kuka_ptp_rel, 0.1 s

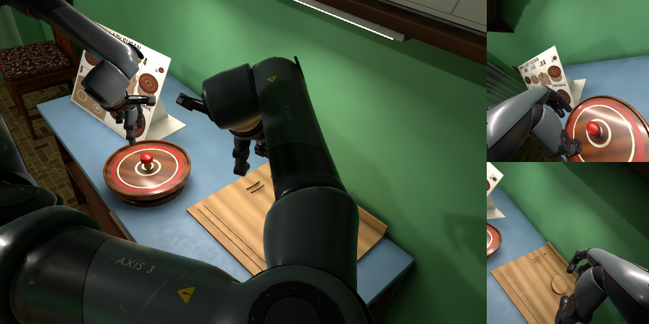R joints 75 84 -62 124 -101 62 -136, 479 -116 315, 0 0 -100, 94 34 0, 27, tips 17 17 108, 27 76 109, 6 44 75, -13 40 67. L joints 81 87 -91 137 -122 93 -52, 391 263 189, 0 0 -100, -52 -85 0, 53, tips 17 -12 124, 27 -81 125, 6 -81 124, -13 -40 66. Torso joints 761. Base. Camera 126 -526 776, 47 59 -65, 80 -60 4

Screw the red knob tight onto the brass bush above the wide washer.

R: PTP_REL {A1 -0.02, A2 -0.02, A3 -0.02, A4 -0.08, A5 0.02, A6 -0.03, A7 -0.07}
R: GRIP(27.1)
L: PTP_REL {A1 0.82, A2 1.50, A3 0.82, A4 1.30, A5 1.36, A6 0.66, A7 -0.58}
L: GRIP(53.3)
